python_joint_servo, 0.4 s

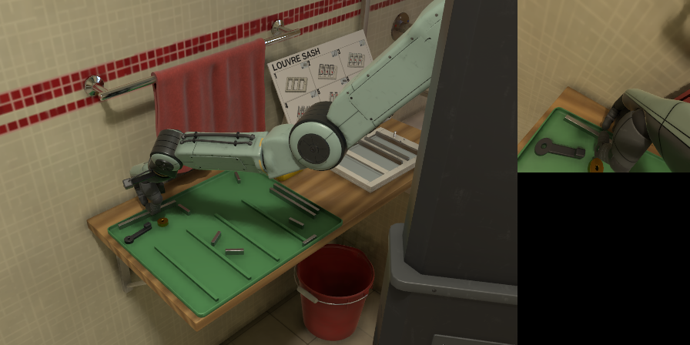R joints -76 32 46 -28 -47 46, 302 663 30, 3 3 -100, 73 68 4, 0, tips 22 44 129, 24 69 130, 8 53 89, -13 48 80. Torso joints 760. Base. Camera -695 205 832, 82 15 -55, 18 -98 0
arm.servo_j([-1.325, 0.567, 0.795, -0.484, -0.823, 0.809])
arm.gripper.move(0.000)
arm.move_thumb(0.022, 0.044, 0.129)
arm.move_index(0.024, 0.069, 0.130)
arm.move_middle(0.008, 0.053, 0.089)
arm.move_ring(-0.013, 0.048, 0.080)
torso.move(0.760)
base.move(0.000, 0.000, 0.000)

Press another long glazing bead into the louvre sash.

arm.servo_j([-1.326, 0.583, 0.747, -0.499, -0.795, 0.831])
arm.move_thumb(0.023, 0.045, 0.128)
arm.move_index(0.024, 0.068, 0.130)
